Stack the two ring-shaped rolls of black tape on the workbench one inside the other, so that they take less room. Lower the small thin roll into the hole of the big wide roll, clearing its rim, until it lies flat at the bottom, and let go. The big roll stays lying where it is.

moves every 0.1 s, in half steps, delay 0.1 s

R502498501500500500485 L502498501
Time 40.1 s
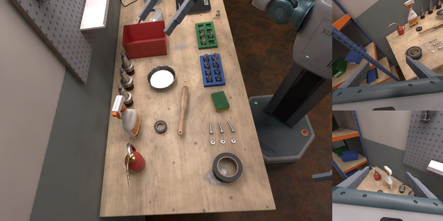C562 R478613387434542438438515577128e528620506 L581654257415552493514535593128e696680252

R501506502
R499518502500500500471
R495540504
R489560503500500500484
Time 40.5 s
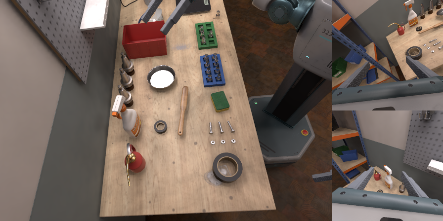C562 R477616387434542438438515577097e528622506 L582654257415552493514535593128e696680252

R483584505
R476606505500500500485
R474622504
R473634500500500500484
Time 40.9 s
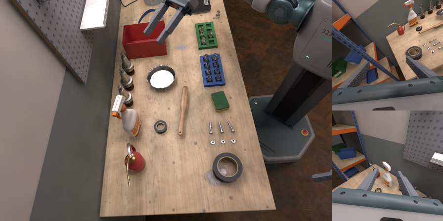C562 R473632387434542438438515577066e524639506 L581654257415552493514535593128e696680252

R474638497
R475640495500500500485e502624493
R476638490e509608495
R477640486502500499484e511588497
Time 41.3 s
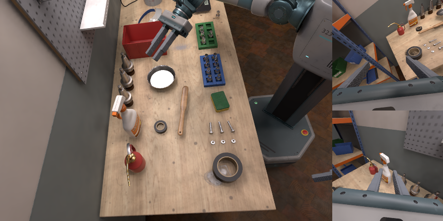C562 R468655386434542438437515577035e524661505 L581654257415552493514535593128e696680252

R479640479
R479638471504500499488
R485630463505500496500e490528480
R489616455508498493500e482548460
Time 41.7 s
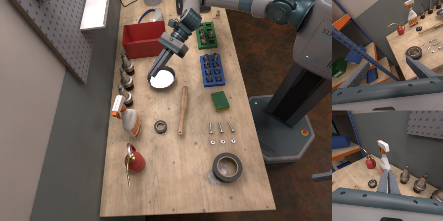C562 R465675383434543438438515577005e525669504 L581654257415552493514535593128e696680252

R495602447512498490495e475574438
R500588437517496487500e470602407
R508578429522494483500e466610379
R513566423527492477500e459592362
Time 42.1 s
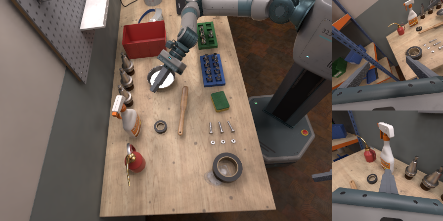C562 R463692374438551441438513577000e522679496 L581654257415552493514535593128e696680252

R518552421532490474500
R520542427538490472500
R520534435539490472500
R519532444539490470500
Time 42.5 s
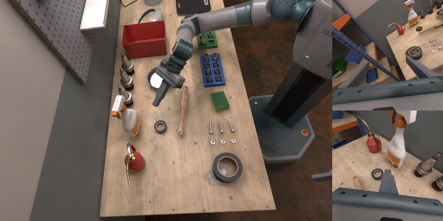C562 R465702362449570449436508576000e515691474 L581654257415552492514535593128e696680252

R517532451539490470500
R514534456537492470500
R513538461536492473500 L502498501
R511544466530492476500e481476408
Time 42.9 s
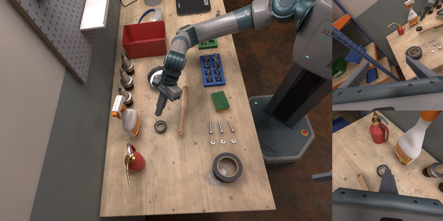C562 R467708353465587464433503574000e508689453 L581654257415552492514535593128e696680252

R505548469525494480500e486478427
R499548477519496486500
R497542484
R497530490505498496500
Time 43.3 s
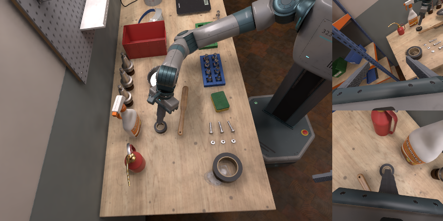C562 R468717348476594477430500572000e505686439 L582654257415552493514535593128e696680252

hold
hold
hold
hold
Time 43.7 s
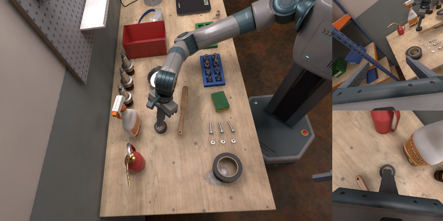C562 R467719347477595478430500571000e506687438 L582654257415552493514535593128e696680252

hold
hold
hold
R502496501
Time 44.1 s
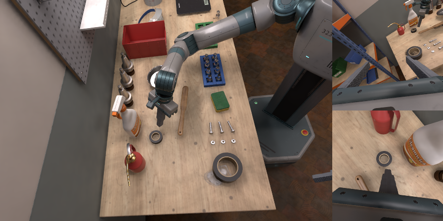C562 R467719347477595477430500571000e506687438 L582654257415552493514535593128e696680252

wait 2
R498496492
R493494483
R486494469500498500500
R483492457500496500500
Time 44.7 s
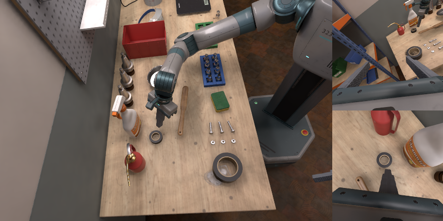C562 R466718345477595478430500571000e505686436 L582654257415552493514535593128e696680252

R481494449498494501500
R479496452
R484500461499496502500
R488504474
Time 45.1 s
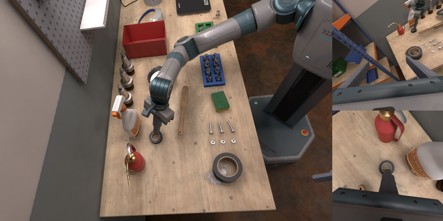C562 R463718337478595477428500569000e505685428 L582654257415552493514535593128e696680252

R494504485
hold
R500500500
hold
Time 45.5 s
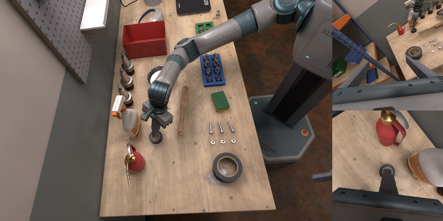C562 R462719335477594476427500569000e505685426 L582654257415552493514535593128e696680252

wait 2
R502510501
R502520501
R501526502
R500524500
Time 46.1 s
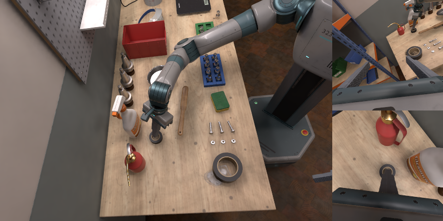C562 R462721335477594476427500569000e506686426 L582654257415552493514535593128e696680252

R500520500
R500518500
R500514500
R500510500
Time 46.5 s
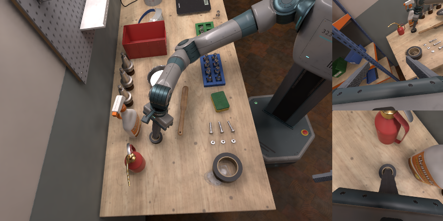C562 R462725335477595476427500569000e506687427 L582654257415552493514535593128e696680252

R500506500
R502504499500500500514
R502500499
R502496501
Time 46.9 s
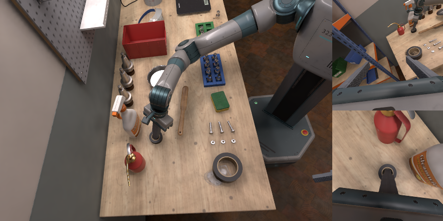C562 R461726335477594476427500569005e507688426 L582654257415552493514535593128e696680252

R501492502
R502486501
R504472501
R508460498
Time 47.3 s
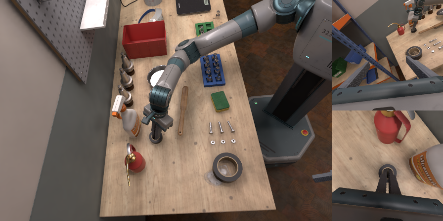C562 R461726335478595476427500569007e506688426 L582654257415552493514535593128e696680252

R515448494
R524442489
R530444487
R530454487
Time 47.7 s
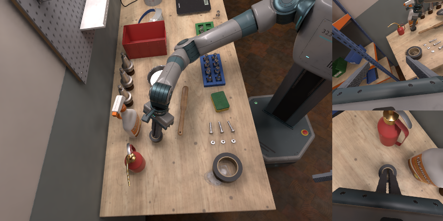C562 R463719334477594476427500569007e506685425 L582654257415552493514535593128e696680252

R522470491e496484487
Re496486493
hold
hold
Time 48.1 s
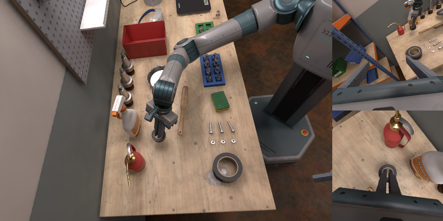C562 R467713332477594476427500569007e505682423 L582654257415552493514535593128e696680252

hold
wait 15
R513492496
R526486488500498500500
R547480476500494500500e497484484
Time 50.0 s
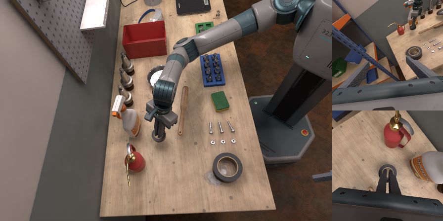C562 R467713332478595476427500569008e505681423 L582654257415552493514535593128e696680252

R565478466500492500500e496478480
R587476455500486500500e499480469
R605476448500480500500e500476465
R620478439500476500500e503480455
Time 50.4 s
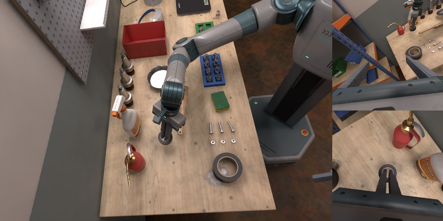C562 R476710326478594475425500566008e504679421 L582654257415552493514535593128e696680252

R627482435500472500500
R632486433499470498500
R632490433499468498500e511482438
R634494433499468498500e513480433
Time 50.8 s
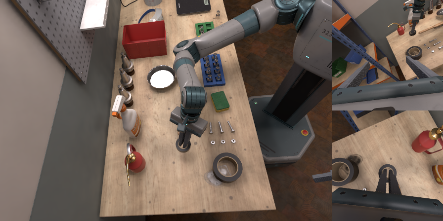C562 R496707316482594473416499554008e505676413 L582654257415552493514535593128e696680252

R632498433500468500500
R631504436499468498500
R623508438499470498500
R607512447499476498500
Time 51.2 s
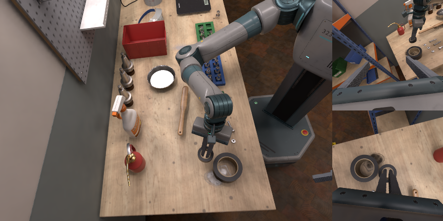C562 R518707305487594470407499538008e508674402 L582654257415552493514535593128e696680252

R589514457500482500500
R566514468500488500500
R546512480
R524508491
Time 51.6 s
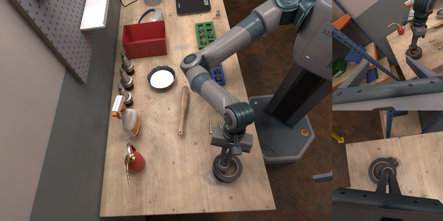C562 R534709296491595469404499526008e513676391 L582654257415552493514535593128e696680252

hold
hold
hold
hold
hold
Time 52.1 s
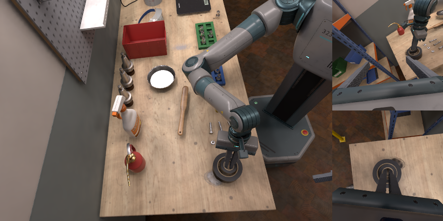C562 R537710295491595469403500526008e514676390 L582654257415552493514535593128e696680252

hold
R499498504
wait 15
R501512504
R501526504
R501544504
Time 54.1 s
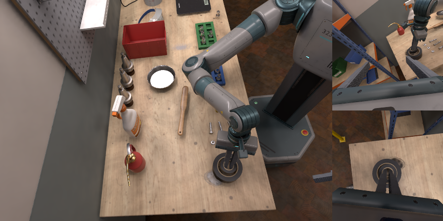C562 R537711295491595469403500526008e513677390 L582654257415552493514535593128e696680252

R501552504
R501556504
R501552504
R501542502
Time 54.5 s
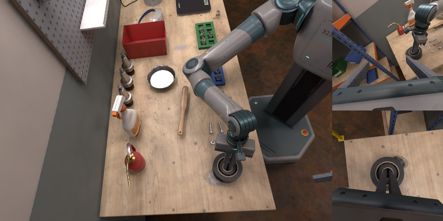C562 R537721295492595469403500526008e514682393 L582654257415552493514535593128e696680252

R501534502
R501524502
R501518502
hold
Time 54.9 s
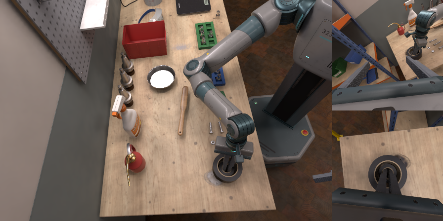C562 R537726295492595469403500526008e515685393 L582654257415552493514535593128e696680252

hold
hold
hold
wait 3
R501502504500500500495
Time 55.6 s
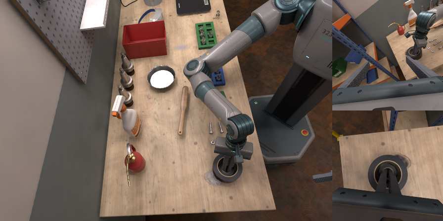C562 R537726295492595469403500526008e515685394 L582654257415552493514535593128e696680252

hold
hold
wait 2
R501494502
R499490504
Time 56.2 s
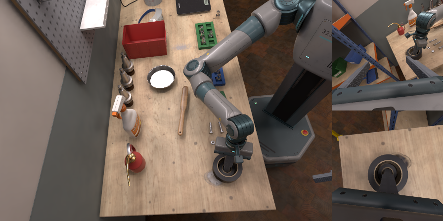C562 R537727295492595469403500526000e515685394 L582654257415552493514535593128e696680252

R499480504
R502468506
R502450508
R502432508
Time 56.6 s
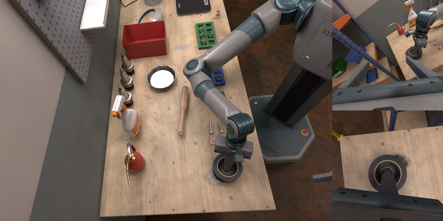C562 R537725296492595469403500526000e514684394 L582654257415552493514535593128e696680252

R504410513
R504394522
R507384529e477418501
R508382535500498500540e475406506
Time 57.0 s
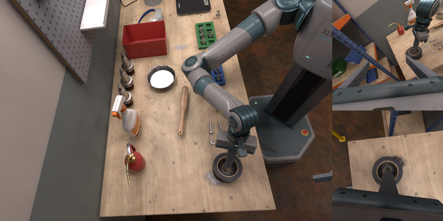C562 R537709298492595468403500526000e512674392 L582654257415552493514535593128e696680252

R508390535500500500540e476402509
R510402533500500500540e479402513
R507422525500500500540e485420513
R506442519502500499540e490442509
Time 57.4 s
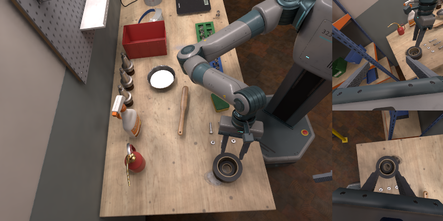C562 R538694302491594468403500525059e509662394 L582654257415552493514535593128e696680252

R504466513501500498540
R502484508501500498529
R499492504500500500500
hold
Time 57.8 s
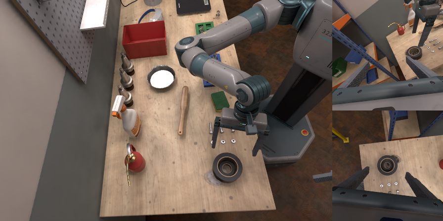C562 R539687304492595469403500526128e507654395 L582654257415552493514535593128e696680252

hold
hold
hold
hold
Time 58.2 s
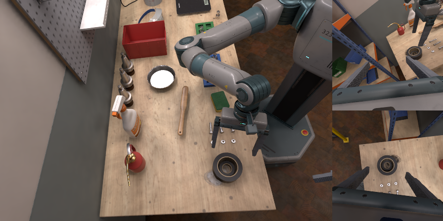C562 R539686304491595469403500525128e507654395 L582654257415552493514535593128e696680252

hold
hold
hold
hold
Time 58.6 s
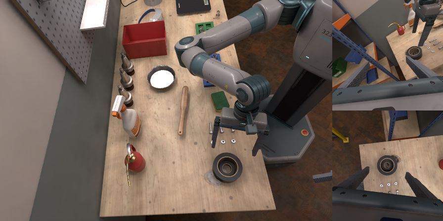C562 R539686304491595469403500525128e507654395 L582654257415552493514535593128e696680252

done
